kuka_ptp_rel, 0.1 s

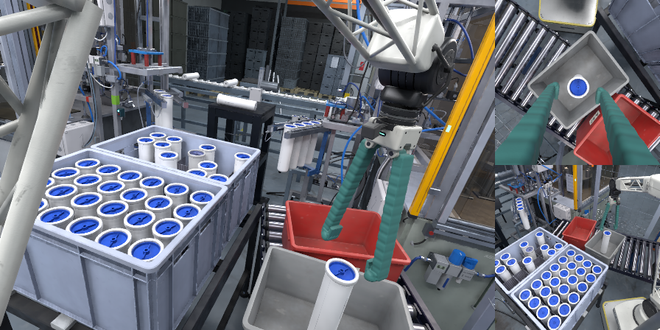R joints -13 17 92 0 71 13, 791 161 109, 0 -1 -100, 0 100 -1, 112. Torso joints 190. Camera 314 -148 513, 44 80 -41, 89 -44 11

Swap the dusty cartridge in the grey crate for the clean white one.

PTP_REL {A1 -0.03, A2 0.10, A3 -0.08, A4 0.00, A5 0.00, A6 0.03}
